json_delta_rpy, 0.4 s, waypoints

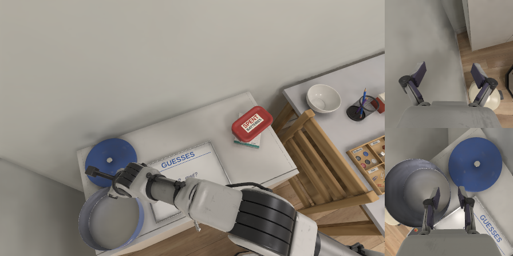R 787 -213 127, 49 9 -87, 18 -98 0, 41. L 601 300 105, 62 -40 -67, -76 -53 -39, 96. Camera 502 -170 865, 17 -41 -90, -92 -39 1

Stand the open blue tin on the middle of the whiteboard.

{"right": {"position": {"x": 3.8, "y": -2.0, "z": -64.0}}, "left": {"position": {"x": 0.0, "y": 0.0, "z": -0.1}, "rotation": {"roll": 0.1, "pitch": -0.1, "yaw": 0.0}}}
